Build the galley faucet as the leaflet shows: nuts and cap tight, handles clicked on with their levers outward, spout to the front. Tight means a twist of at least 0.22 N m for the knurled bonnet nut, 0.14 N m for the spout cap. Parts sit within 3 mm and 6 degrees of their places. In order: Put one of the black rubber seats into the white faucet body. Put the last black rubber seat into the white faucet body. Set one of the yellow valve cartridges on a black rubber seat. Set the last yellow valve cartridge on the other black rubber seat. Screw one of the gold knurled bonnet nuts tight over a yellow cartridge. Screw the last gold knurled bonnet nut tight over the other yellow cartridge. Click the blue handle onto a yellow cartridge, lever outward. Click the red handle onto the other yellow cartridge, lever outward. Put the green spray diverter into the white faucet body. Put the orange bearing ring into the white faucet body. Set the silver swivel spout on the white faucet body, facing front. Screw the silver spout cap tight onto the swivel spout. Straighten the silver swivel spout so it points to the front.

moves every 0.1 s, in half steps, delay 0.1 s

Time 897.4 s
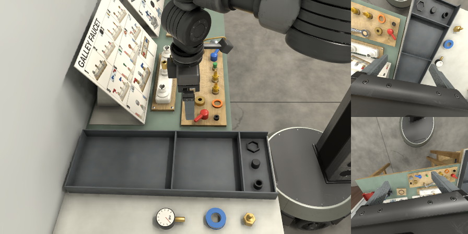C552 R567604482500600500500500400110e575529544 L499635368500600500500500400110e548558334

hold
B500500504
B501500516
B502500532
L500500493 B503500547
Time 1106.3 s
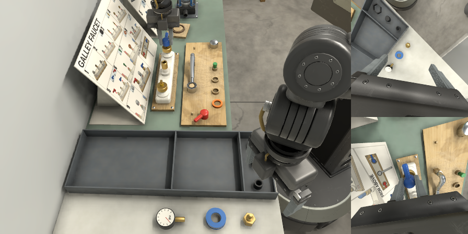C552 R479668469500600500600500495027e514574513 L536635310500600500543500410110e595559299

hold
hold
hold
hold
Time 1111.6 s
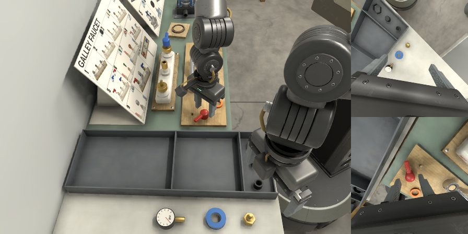C552 R511681396500600500430500571047e515575446 L536635310500600500543500410110e595558299

R499516502
R497520500
R500522500
R500520500
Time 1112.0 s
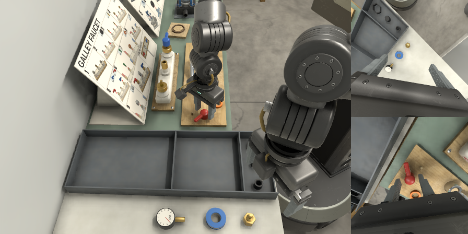C552 R511685396500600500430500571047e515577446 L536635310500600500543500410110e595558299

R500514500
R500510500
hold
hold
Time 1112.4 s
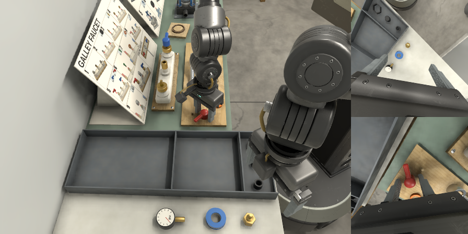C552 R511688396500600500430500571047e515580445 L536635310500600500543500410110e595558299

hold
R500500500500500500460
R500500500500500500460
R500500500500500500460
hold
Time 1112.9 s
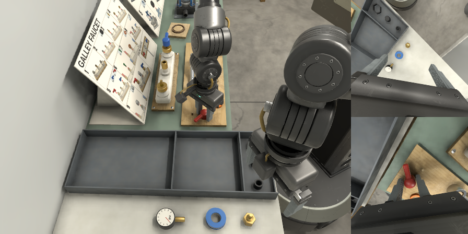C552 R511688396500600500430500571027e515580445 L536635310500600500543500410110e595558299

hold
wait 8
R499484502
R499466502500496500500
R494446505500486500500
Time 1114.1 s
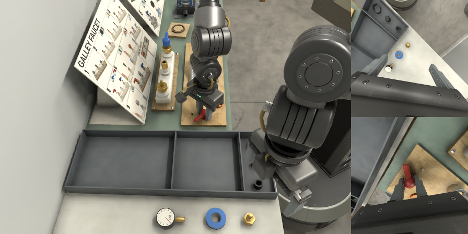C552 R511687396500600500430500571027e515580446 L536635310500600500543500410110e595558299

R487432511500474500500e494460528
R477426515500468500500
R470428520500468500500
R459430525500470500500
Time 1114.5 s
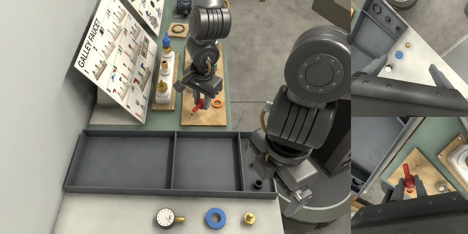C552 R508674398500600500420500559027e514571450 L536635310500600500543500410110e595558299

R452436529500470500500
R445444534500468500500e498472536
R440456538500468500500
R435464542500468500500e495490531
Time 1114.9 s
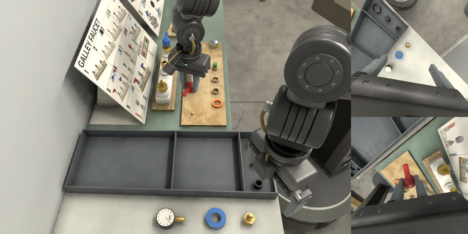C552 R498660404500600499408500540027e514562457 L536635310500600500543500410110e595559299

R431472544500468500500e493498527
R431488544502470501500e491512523
R434502543502470501500e490524517
R447524535502472501500
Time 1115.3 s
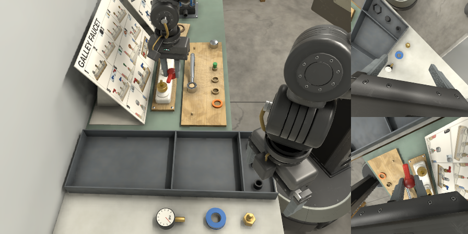C552 R484655413500600499402500518027e513561464 L536635310500600500543500410110e595558299

R463540523500478500500e490536503
R483540510500488500500e490540500
R496530502
R500518500
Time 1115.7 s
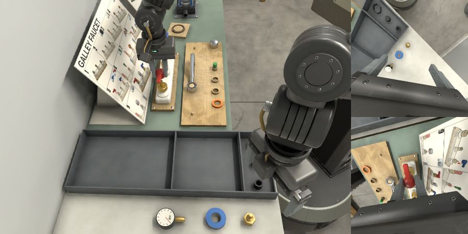C552 R476661418500600500400500503027e511568465 L536635310500600500543500410110e595558299

hold
hold
hold
hold
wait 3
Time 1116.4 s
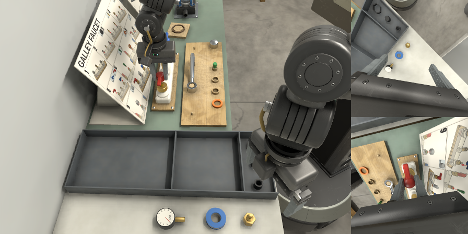C552 R476664418500600500400500503027e511570465 L536635310500600500543500410110e595558299

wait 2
R503500500
R504502498
hold
R500504500
R500508500
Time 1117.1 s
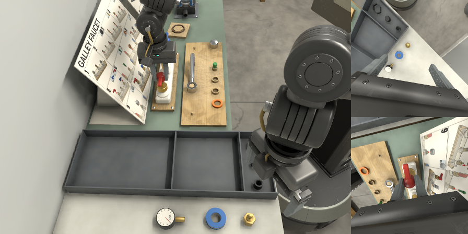C552 R476664418500600500400500503027e511571465 L536635310500600500543500410110e595558299

R500510500
R500510500
R500508500
R500508500
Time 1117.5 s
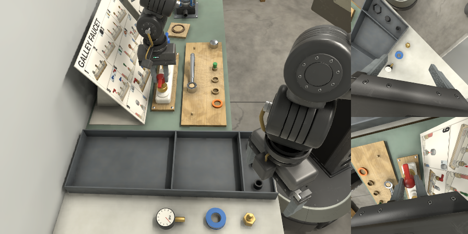C552 R476666418500600500400500503027e510572464 L536635310500600500543500410110e595558299

R500508500
R500508500
R500506500
R500506500
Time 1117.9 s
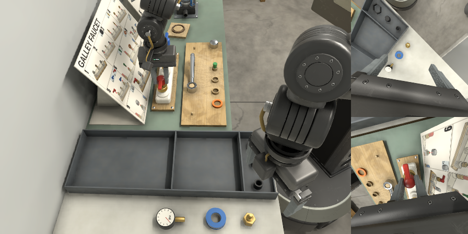C552 R476668418500600500400500503027e510573464 L536635310500600500543500410110e595558299

hold
R500500500
hold
hold
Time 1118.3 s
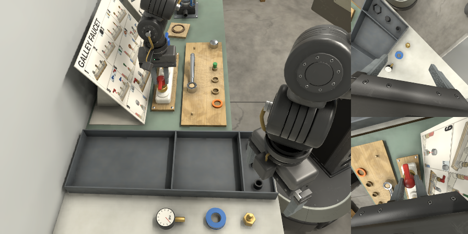C552 R476668418500600500400500503027e510573464 L536635310500600500543500410110e595558299

hold
hold
hold
hold
R501498498
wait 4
R501500498
R501502498
R501504498
R501506498
hold
hold
hold
R501504498
R501500498
R501498498
R501496498
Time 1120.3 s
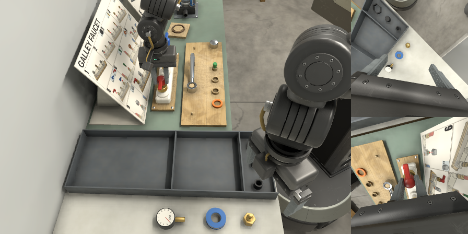C552 R476668418500600500400500503027e510573464 L536635310500600500543500410110e595559299

hold
hold
hold
R501498498
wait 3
R501498498500500500515
R501498498500500500514
hold
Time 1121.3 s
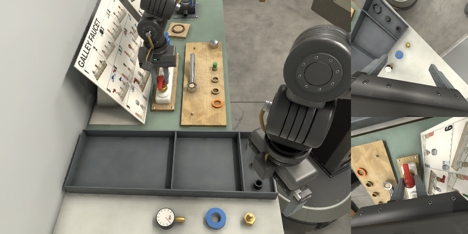C552 R476668418500600500400500503027e510573464 L536635310500600500543500410110e595558299

hold
hold
R500502503
hold
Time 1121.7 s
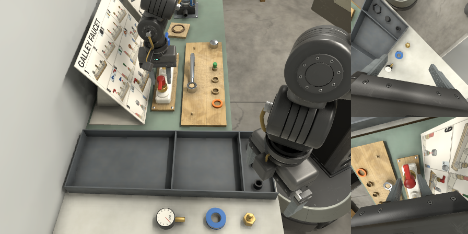C552 R476668418500600500400500503041e510573464 L536635310500600500543500410110e595558299

hold
hold
R502480501
R505460504
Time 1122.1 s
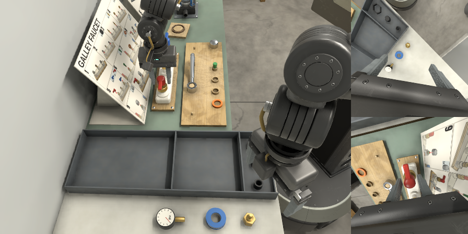C552 R476668418500600500400500503041e510573464 L536635310500600500543500410110e595558299

R515442511
R529438518500498500500
R547448534500496500500
R563470546500492500500
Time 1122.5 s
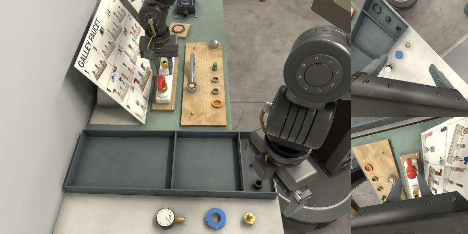C552 R479657420500600500400500502041e511566469 L536635310500600500543500410110e595558299

R569488551500492500500
R571500552501492498500
R574510554501490498500
R574516554501490498500
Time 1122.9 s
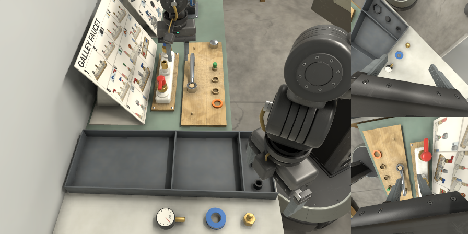C552 R493654430499600500400499497041e511561484 L536635310500600500543500410110e595558299

R573520553500490497500e505504558
R570526554498490499500
R568532552500492500500
R566540548501492498500
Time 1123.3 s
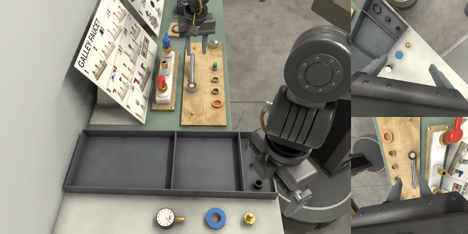C552 R508658441499600499401499489041e512562496 L536635310500600500543500410110e595559299

R560550544501490498500
R552558538501490498500
R539562528e493540510
R526558519
